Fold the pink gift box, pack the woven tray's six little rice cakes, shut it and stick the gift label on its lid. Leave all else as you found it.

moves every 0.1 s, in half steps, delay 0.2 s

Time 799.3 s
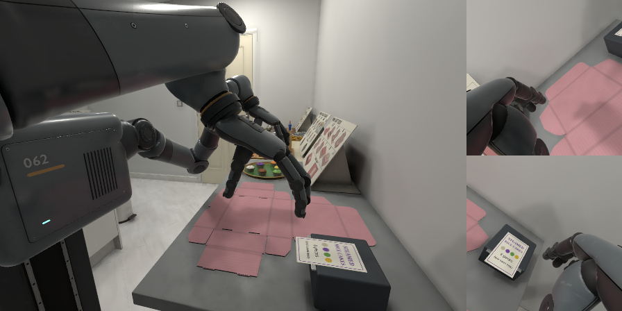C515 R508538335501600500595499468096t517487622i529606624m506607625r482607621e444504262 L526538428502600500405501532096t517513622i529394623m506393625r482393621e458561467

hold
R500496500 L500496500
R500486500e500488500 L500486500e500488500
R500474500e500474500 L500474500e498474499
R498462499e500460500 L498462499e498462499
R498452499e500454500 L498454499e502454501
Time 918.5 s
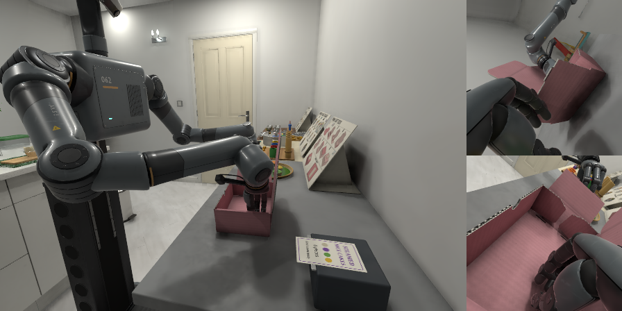C515 R510586398501600501519499598009t516533624i525560625m506558625r486558621e427530344 L528574477532574441517557580039t517481623i526425624m506426624r487460566e434542531

Rt501501500i500498499m500499499 L502552482492500504500i500499500m500498500
Rt501509498i500495498m500497499 L498554470486500503500
Rt502515496i499492497m500496498 L496550471486500503500t500501500
Rt502515495i499491497 L496544475489500502500
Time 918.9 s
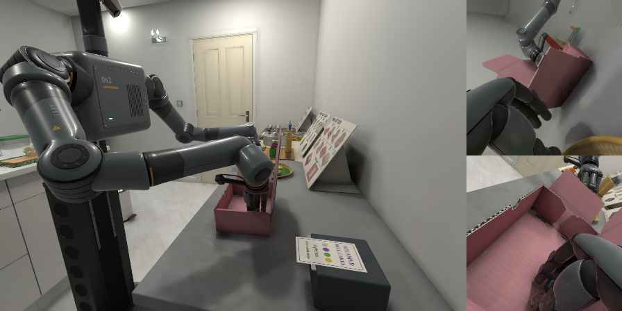C515 R510586398501600501519499598010t516533624i525560625m506558625r486558621e427530344 L530580482532577444518553583037t517480623i526426625m506426624r487460567e437541530

Rt502511497i500495499m500498499 L496540482494500504500t503507502
Rt501493502i500505502m500504501 L500534489t505513503
Rt501491504i501507503m500504502 Lt506519504
Rt501491503 Lt506523505
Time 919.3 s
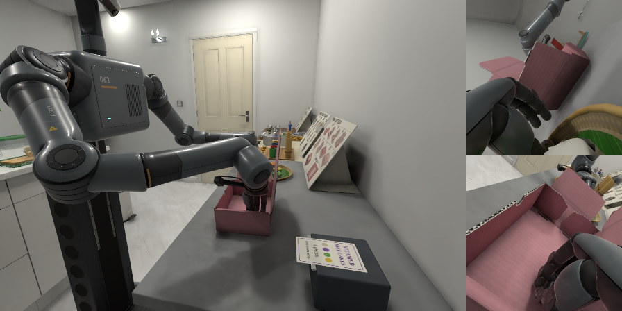C515 R509587396501600501520499598000t516542621i524553622m506554623r486558621e427530344 L529585477532572438518560578026t513468620i526426625m506425624r487460567e438544526

Rt501491503i501506502 Lt507526505
Rt501491503i501506502 L500524500t508529505
Rt501490503 L502520505501500504500t510532504
Rt501490503i501506502 L504520512t511534503
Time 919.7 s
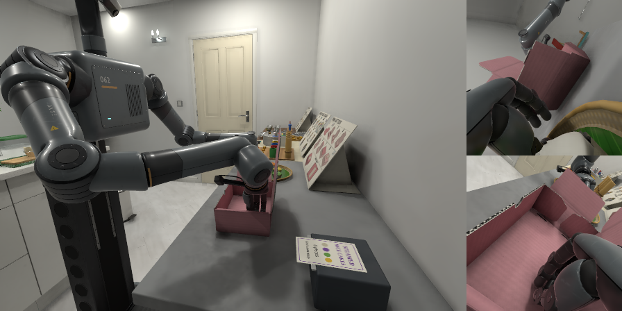C515 R509586397501600501519499598000t516539623i524555624m506557624r486558621e427530344 L529586476532571438518560578024t513466620i526426625m506425624r487460567e438544526

Rt501489502 L507522522t511536502
Rt501488503i501506502 L509524529t509538501
Rt501487503 L510526531t507540501
L511524529t505542500
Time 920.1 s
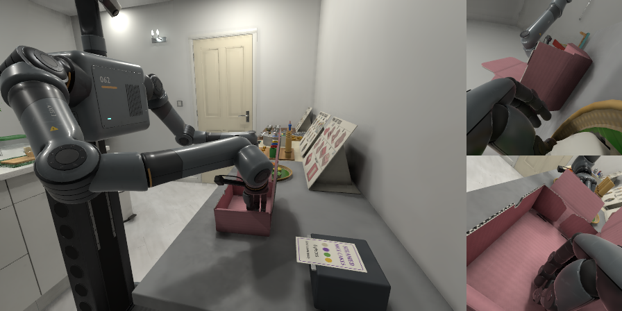C515 R509586397501600501519499598001t517539623i524557625m506558625r486558621e427530344 L530584477532571437519561577027t519469622i526426625m506425624r487460567e439544526

Rt501487502i501506501 L510520525t504542499
Rt501487502 L508512520t503543498
L506500513t502539497
L503486503t501534497e490496516
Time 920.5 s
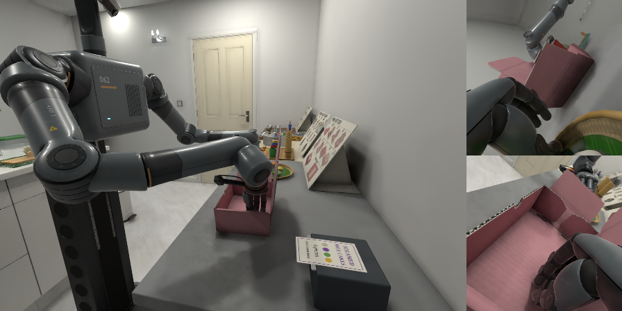C515 R509586397501600501519498598004t517537624i524558625m506558625r486558621e427530344 L532583482531571437519561577033t521476623i526426625m506425624r487460567e441542527

Rt500488502 L500476489t501525497e486496516
L495476473t501513497
L492486459t499498500
Rt499490502i500503501 L488498455t496478502
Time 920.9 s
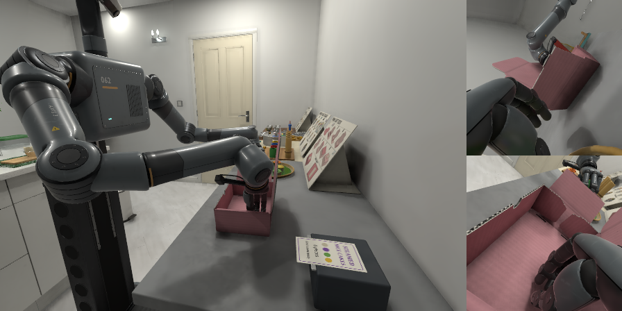C515 R510586398501600501519499598007t518535624i525559625m506558625r486558621e427530344 L531578482531572438518560578063t521505623i526426625m506425624r487460567e439541530

Rt498491502 L490506462t498474502
L494508475t498475500
Ri500502501 L501504485t499487499
Ri500501500 L504502495t499496500
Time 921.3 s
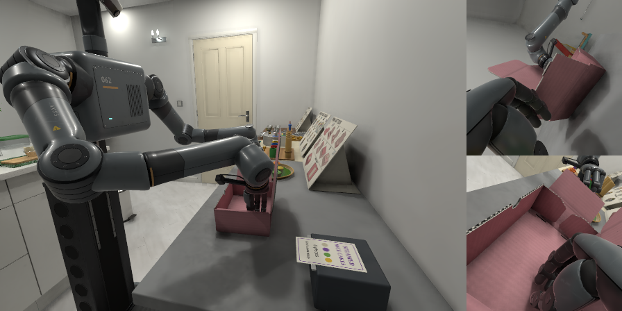C515 R510586398501600501519499598008t518534624i525560625m506558625r486558621e427530344 L529577475531572438517560578049t518492624i526426625m506425624r487460567e436543529

Rt497491502 Lt500501500
hold
Rt497492501 L501496492i500499500
Ri500499500 L499484480
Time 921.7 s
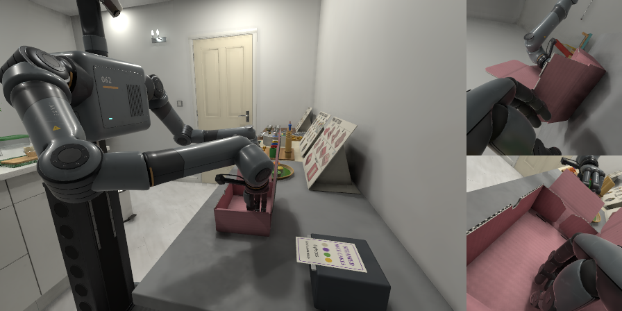C515 R510586398501600501519499598008t518535624i525560625m506558625r486558621e427530344 L529577473530572438517560578038t517480623i526426625m506425624r487460567e435543528

Rt497492501i500498500 L496470464t500502500i500498500m500499500
L491456448i500499500
Ri500498500 L489452436497500501500t500503500i500498500m500497500
Rt497494502 L489458430493500502500
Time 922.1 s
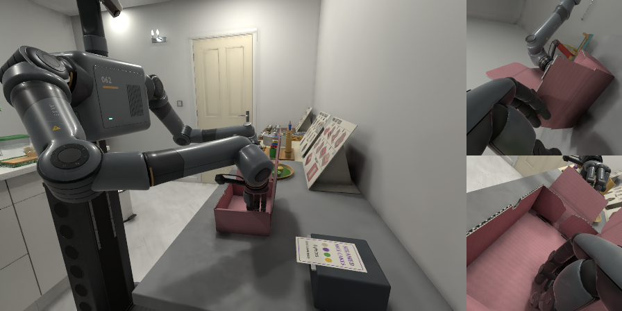C515 R510586398501600501519499598008t517534624i525559625m506558625r486558621e427530344 L527572468530572438517560578040t517482623i526424625m506425624r487460567e434544529

Rt497494501i500498499 L490474426489500502500i500498500m500497500
Rt497495501 L489494424486500503500e497516478
L489512430489500502500t500500501i500501500m500501500e496516475
L489524441493500502500i500501500
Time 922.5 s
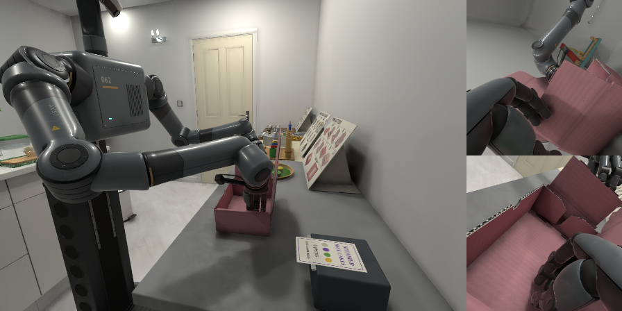C515 R509586398501600501520499598006t517535624i524557625m506558625r486558621e427530344 L524564453530569434517565575045t517484623i526423625m506422624r487460567e433546526

Ri500501501 L493532455500500500500m500501500
L495536466507500498500t500491499i500503500m500503500r500500499
L498534476513500498500t501483497i499508499m500507499r500500497
Ri500501500 L500532483518500498500t502473493i499515497m500512497
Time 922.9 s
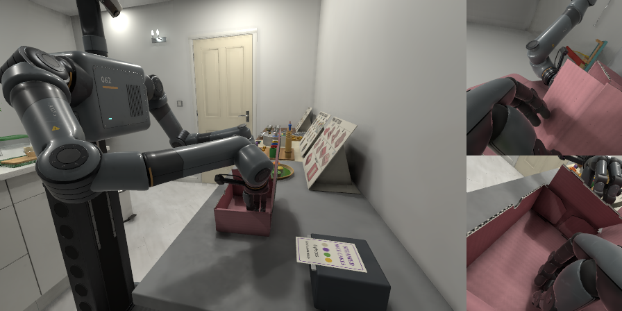C515 R509586398501600501520499598005t517536623i524557625m506558625r486558621e427530344 L522568442529567431516567572044t517484624i526423625m506423624r487460567e432549521

L504526489518500496500t502481495r500500497
L505522493518500496500t499511503i500501501m500498502r500500502
Ri500502500 L502516490518500496500t499520504i500496501m500492503
L500514487520498492500t499523504i500495501m500493502
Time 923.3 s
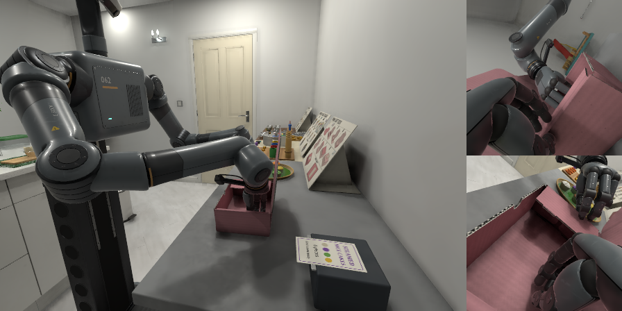C515 R509586398501600501519499598006t517535623i524557625m506558625r486558621e427530344 L521573439531573439518558579014t518462619i526430623m506434622r487460564e433548521

L501508485524496487500t500510501i500495501m500495501
Ri500499500 L498508482527496484500t500502500m500497500
Rt498493502i500499500 L496506482530496481500t500500499i500496500m500496500
L496506482530494481500
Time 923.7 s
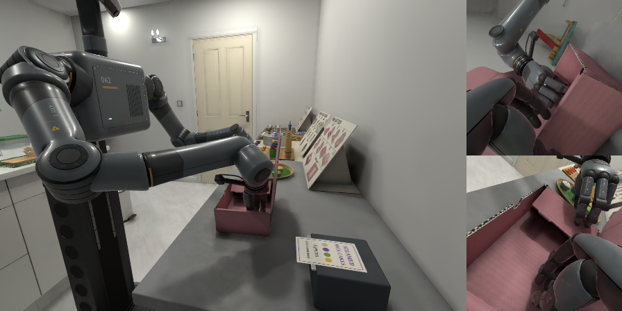C515 R509586398501600501519499598006t517536623i525559624m506558625r486558621e427530344 L520575437538579451520544587043t517484624i526424625m506426625r487460567e434547523

L497506484526494480500t500498500i500501499m500501500
L499510491525496479500i500503500
L501514496523496478500t500495500i500499500m500505500
L502518501521498478500t500494499i500503499m500502499
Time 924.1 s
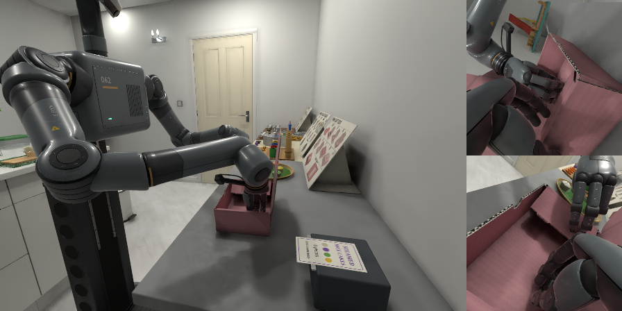C515 R509586398501600501519499598005t517536624i524558624m506558625r486558621e427530344 L519575434551581469521523595044t517483623i526422625m506424625r487459567e433547524

L502520505517498476500m500502499r500500499
L502518505512498479500t501495500i500506500m500502500r500500498
L502516505509500480500t501497500
L505518508507500481500t501497500i500505500m500502500r500500498
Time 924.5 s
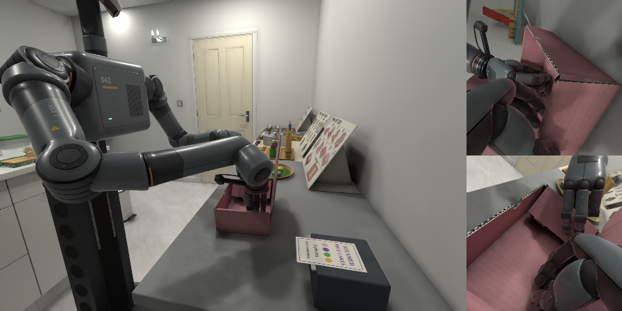C515 R509586398501600501519499598005t517536624i524558624m506558625r486558621e427530344 L519577435565574481522506597037t516478623i526422624m506427624r487459566e430548524

L507520511506500483500t500497500i500505500m500502500
Rt498492501 L507520511506500483500t500496500
L506516506505500487500i500504500m500502500
L505510504503500492500t500495499i500505499m500503499r500500499
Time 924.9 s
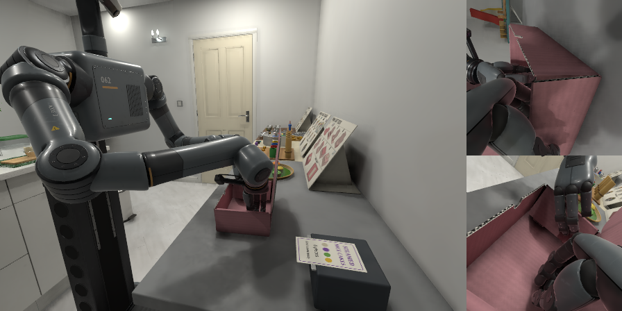C515 R509586398501600501519499598005t517536624i524558624m506558625r486558621e427530344 L519579437574565484523499597030t517475623i526426625m506430624r487459564e426549524

Rt498492502 L507506505492500497500t500494499i500505499m500504499
L507506505480500503500t500494499i500506499m500504499
L509504505469500508500t501495499m500504500r500500499
L509502505467500509500t501494498i499507499m500504499
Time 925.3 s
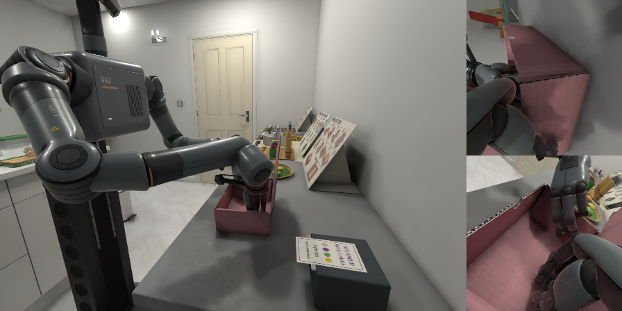C515 R509586398501600501519499598005t517536623i524558624m506558625r486558621e427530344 L519580437577561482523500597022t517469622i526429624m506433623r487459563e423549525

L507502505474498508500t501493498i499507499m500504499
L508502503486498503500t501492498i499507499m500506498r500499499
Lt501492498m500507498
Lt502491498i500505499m500507498r500499498
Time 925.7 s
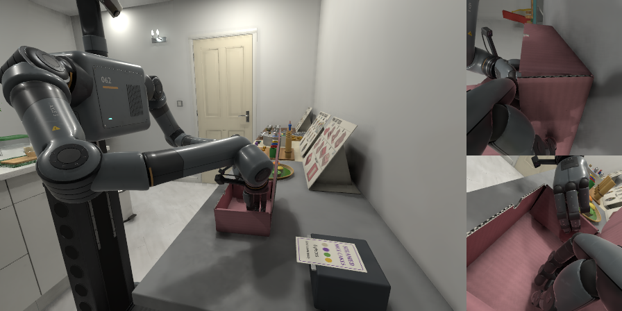C515 R509586398501600501519499598006t517536624i524558624m506558625r486558621e427530344 L519580438574560470521521595016t517466622i525433624m506435624r487459562e424546531

Lt502490498i500506499m500508498
L504500499495502502500t502488497i500507499m500509497
L504500499490502505500t502487496i499508498m500510496e507490511
Rt498492501 L506500500485500505500t502485495i499508498m500511496
L504500499483500505500t503484495i499509498
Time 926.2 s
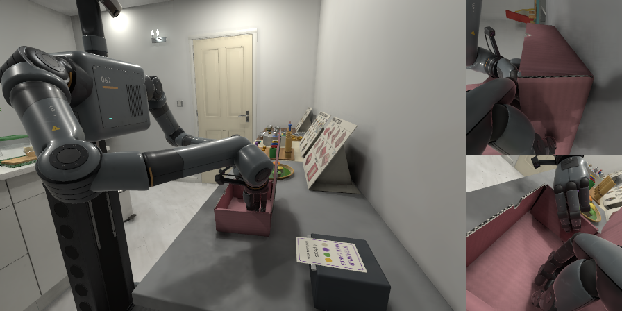C515 R509586398501600501519499598006t517536624i524558624m506558625r486558621e427530344 L519580438574560469522523595014t517466622i525435624m506436624r487458560e424545532

L504500501482500504500t503483494m500512495
L504498501482500504500t504481493i499509497m500514494
L506498502486500503500t504480493i499509497m500515494r500500499e520476520
Lt505479492i499509497m500515493
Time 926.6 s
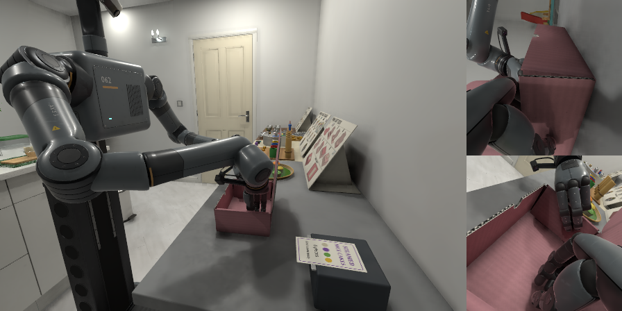C515 R510586398501600501519499598006t517535623i524557624m506558625r486558621e427530344 L519580439572558462521534591013t516466622i525436624m506436625r487458560e427541536

Rt498493502
Ri500501501 Lt506478491i499510497m500517492
Rt498494502
Lt506476490m500518491r500500499
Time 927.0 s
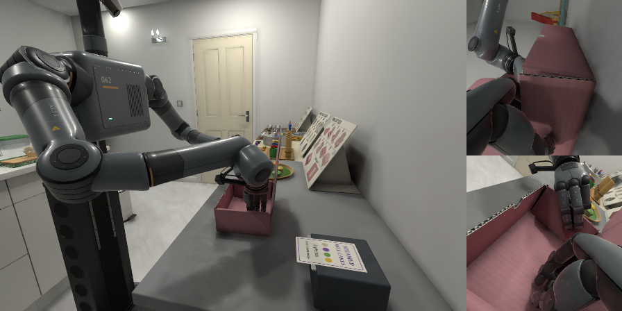C515 R510586398501600501519499598006t517535623i524558624m506558625r486558621e427530344 L520580439571557458521540589012t515465622i525437624m506435625r487458559e430538538

hold
Lt506474489i499510496m500519491
hold
Ri500502500 Lt506473487i499510496m500519490r500499499
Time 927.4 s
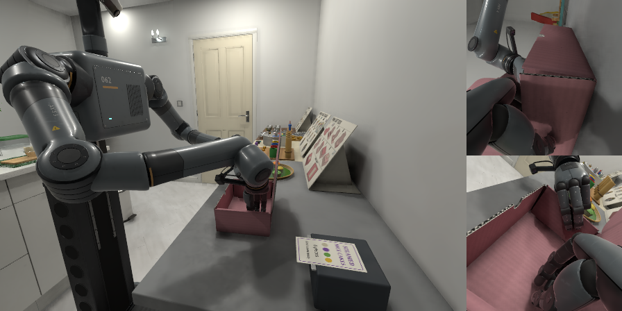C515 R510586398501600501519499598005t517536624i524557625m506558625r486558621e427530344 L520580439571557458521540589011t516464622i525438624m506436625r487458558e430538538

hold
Lt506472487i499510497m500520490
Rt497493501 Lt506471487
Lt506471486m500521489r500500499
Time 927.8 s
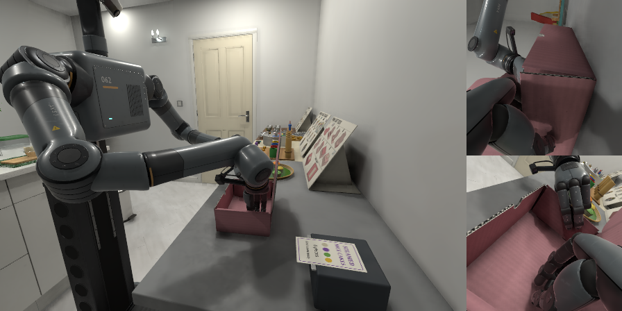C515 R510586398500600501519499598006t517536624i524558625m506558625r486558621e427530344 L520580439571557458521539589008t516463622i525440623m506437624r486457558e430538538

hold
hold
hold
Rt497494502
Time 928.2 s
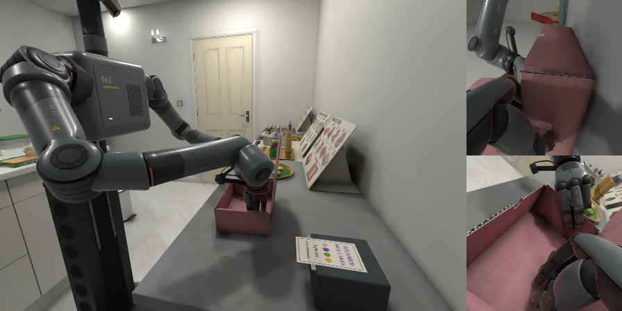C515 R510586398500600501519499598006t517535623i524558625m506558625r486558621e427530344 L520580439571557458521539589005t517462622i524443623m506438624r486457557e430538538

hold
L502500494511500500500e498506495
L503500491525500496500
Ri500499500 L502500488531500492500
Rt498495501 L502504490531500490500
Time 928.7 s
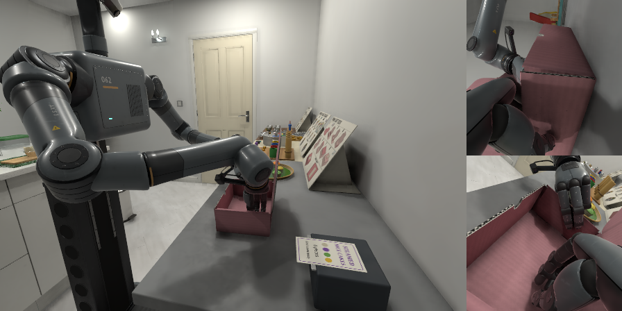C515 R510586398500600500519499598006t517536624i525559625m506558625r486558621e427530344 L520580439571558460522536591005t517462622i524443623m506439624r486457557e430538538

L501508492531498490500t505471485i500505498
L499512491532498488500t504473487m500516491
L498516493523498489500t503478490i500502499m500513493
L498522495514498490500t502481492i500501499m500511494
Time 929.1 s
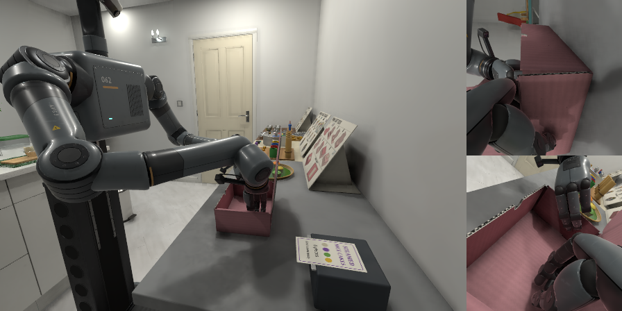C515 R509586398501600500519500598006t516535624i524558625m506558625r486558621e427530344 L520580438575560473524513596004t518463622i524443623m506441623r486457557e426545531

Rt499495500 L498530495509498493500t502483493i501500500m500509495
L498534495506500496500t502484494
L499538496503500497500t503482493i500502500
L499540496503500499500t504480492i499507498m500507498
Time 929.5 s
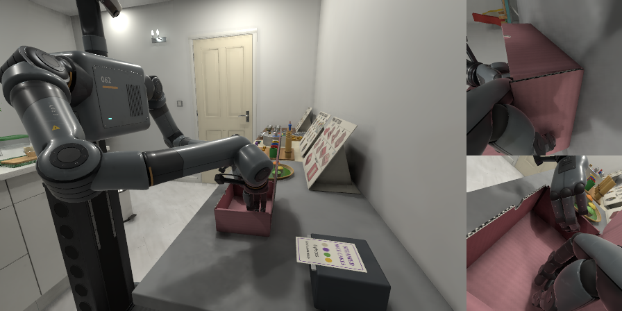C515 R509586398501600500519500598006t516535624i524558625m506558625r486558621e427530344 L520581438581555481523499597004t517463622i525441623m506442622r486457557e423548527

Rt500497501 L499540497t504479491i499507497m500507497
hold
Ri500501500
Rt501498501
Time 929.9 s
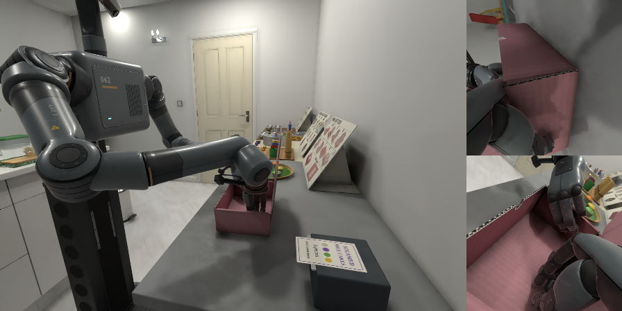C515 R509586398501600501519499598007t516534623i524557625m506558625r486558621e427530344 L520581438582554482522498597004t514463622i525442623m506443622r486457557e422549526

Ri500501500 L501536496501502498500t506476489i499508497m500509496
Rt501498501 L499528496t507472487i499510496m500511495
L499514497
L501506498t506478492i500506498m500507497
Rt501498501 L501500496t504485495i500504499m500505498
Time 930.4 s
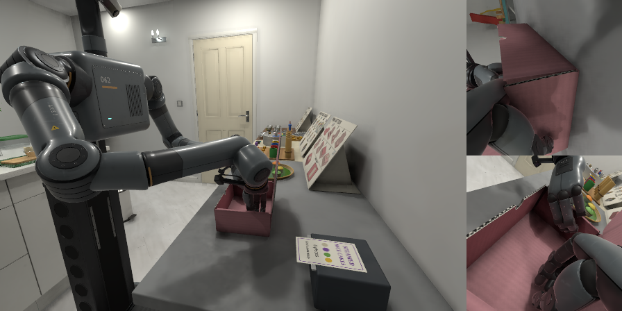C515 R509586398501600500519499598007t516535623i525558624m506558625r486558621e427530344 L520581438582554482523498597004t514463621i524443622m506443622r486457557e422549526

Rt501498501 L499494496t501494498i500502499m500502499
L501486496500500500500t499500499i500501499m500501499
R498508495 L501472496500500511500t498500499i500500499m500500499e512496502
R498492495 L499458497503500522500e530488506
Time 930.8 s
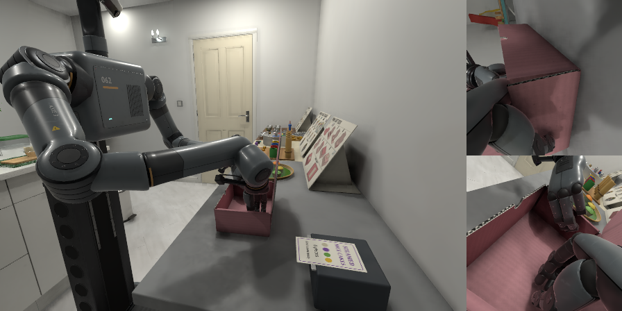C515 R510586397501600500519499598006t517536623i525558625m506558625r486558621e427530344 L520580438582554482523498597005t516464622i525442623m506442623r486457557e422549527

R498462495500502500500 L497452501504500531500t499499500i500499500m500499500e545482510
R496434494t500499500 L496448505504500536500t500501500i500498500m500498500e554478509
R496416494500502500500t499501499 L494454521506496536500t501508501i501491502m500491501r500501503e547476513
R495412490500504500500t499500499i500501500m500502499r500502500 L498464542506492536500t502507501i500495501m500494501r500501505e533476516
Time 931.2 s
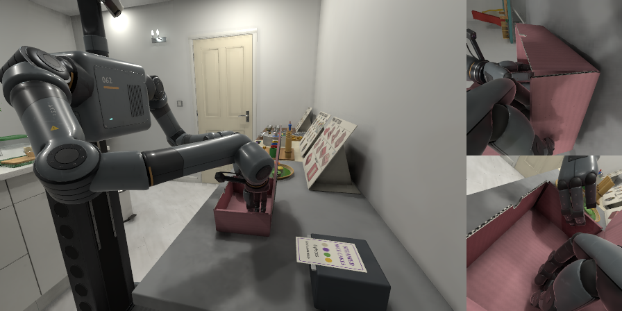C515 R509583397500600500520500598008t518534624i525559625m506558625r486558621e426529342 L520573437574565483523500597008t514466622i525441622m506441623r486457557e427547528

R486422467501510496500t499495500i501506500m500506500r499506500 L502480565505486534500t502510501i501491501m500491501r500501505
R473434439502514490500t500499500i500502500m500502500r500502500 L506494585504480531500t501504501i500497501m500497501r500501505
R461444420500518487500t500494500i501506500m500506500r499506500 L504502595504478529500t501507501i501492501m500493501r500501505
R455448412501520485500t500499500i500501500m500501500r500501500 L503502599504478529500t501502501i500498501m500498501
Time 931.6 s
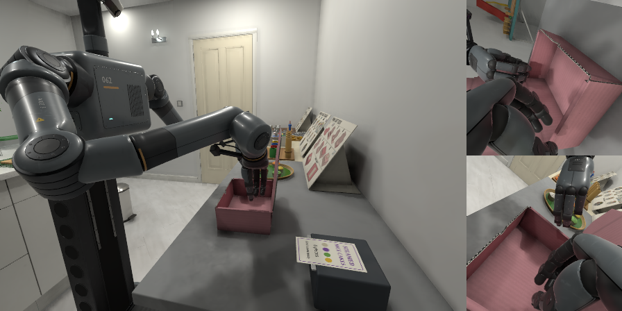C515 R508565393502600501524499597011t517533623i525560625m506560624r486561621e424525336 L519565446556582489517501599023t516473623i525434624m506433624r487458561e434542532

R455452412503520486500t500493500i501506500m500507500r499507500 L504502601507476528500t500506500i501494500m500494500
R456452416503520486500t500498500i500501500m500501500r500501500 L508504603507476528500t500501500i500499500m500499500r500500501
R459454419500520487500t500494500i501506500m500506500r499506500 L510504601504478529500t500506500i501495500m500495500e494480521
R461458424500518487500t500499500i500501500m500501500r500501500 L508504601504478529500t500501500i500499500m500499500
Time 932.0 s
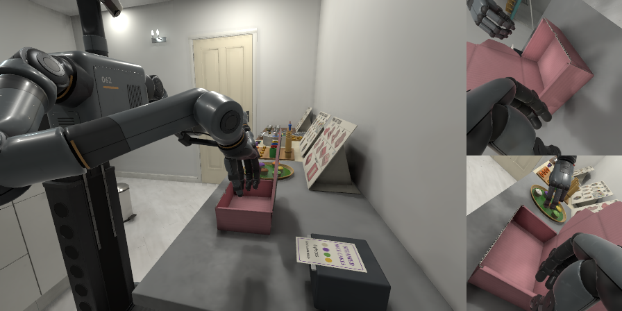C515 R499553376513599501537495593019t517529624i525565625m506565625r486565621e406522324 L519566467538593500500500600035t517479624i526427625m506427625r487459566e432536539

R470466440502514490500t500494500i501506500m500506500r499506500 L508504601507478528500t500506500i501494500m500494500
R481478459500510494500t500489500i501510500m500510500r499510500 L508504601507476528500t500501500i500499500m500499500
R491488478t500484500i501515500m500515500r499515500 L508506596505478527500t500506500i501494500m500495500
Rt500486500i501513500m500513500r499513500 L508510590504480525500t500506500i501494500m500495500
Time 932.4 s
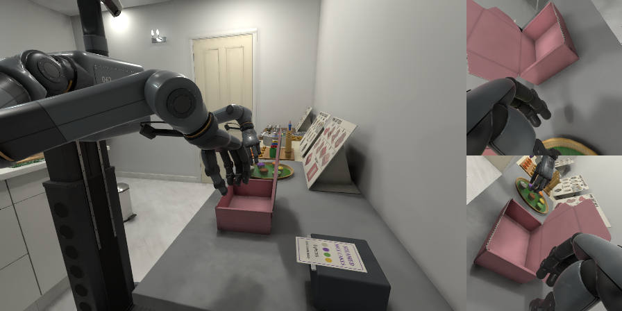C515 R492544360522597499548489587028t516525624i526569625m506569625r485570621e389516318 L520567489517598508484495599043t517483624i526423625m506423625r487460566e431531544

L507520564505486517500m500495500
L502530530504492508500i500498500
L499524508501498503500
hold
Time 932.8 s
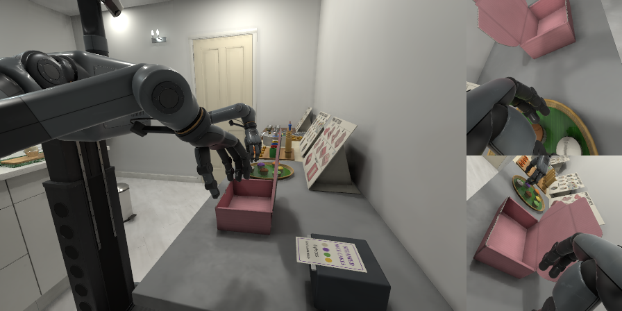C515 R491543358523597499550489586060t516508624i527585625m506585625r484585621e387515317 L521569508498599512472489595056t516489624i527417625m506417625r487460566e433527547

hold
hold
hold
hold
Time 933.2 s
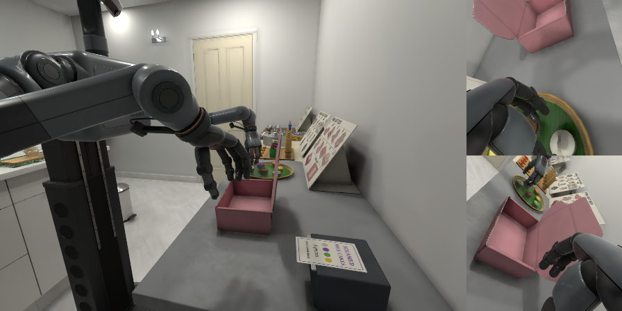C515 R490543357523597499550489586062t516507624i527586625m506586625r484586621e387515317 L521572509497599512471488595057t516490624i527416625m506417625r487460566e433528547

R498500499
R496498501 L498498499
R494496500 L496498501
hold
hold
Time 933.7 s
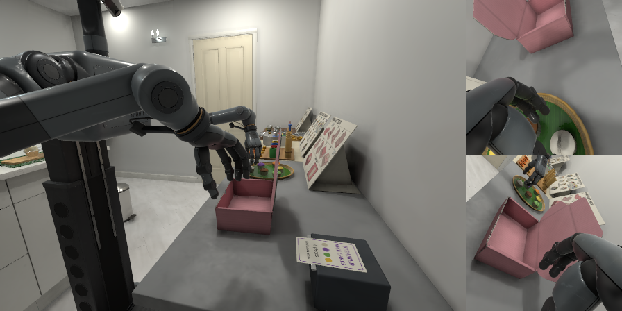C515 R490542358523597499550489586062t516507624i527586625m506586625r484586621e386515317 L520572509497599512471488595057t516490624i527416625m506417625r487460566e432528547

hold
L499514502
L497530503500498500500
L497546503
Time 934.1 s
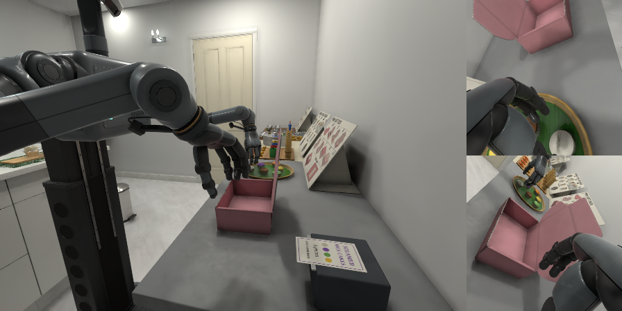C515 R490542357523597499550489586062t516507624i527586625m506586625r484586621e386515317 L520572509497599512471488595057t516490624i527416625m506417625r487460566e432528547

L501550504500498500500
L501542503
L500530500t500497500i500503500m500503500
L500516500t500491500i499508500m500508500
